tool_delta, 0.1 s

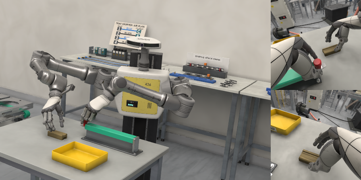R -325 638 1744, 34 92 -20, -51 0 -86, 55, tips 13 15 134, 26 86 136, 7 86 135, -11 44 71. L -191 604 1771, -36 91 21, 50 0 87, 21, tips 14 -25 134, 17 -77 135, 7 -47 79, -11 -44 71. Camera 693, 2 24 97, 100 -8 0

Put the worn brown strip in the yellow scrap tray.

R497500508500499499493t501505500i500495500m500495500r500500499 L503500494500500500507t499506500i499494500m500500500r500500500
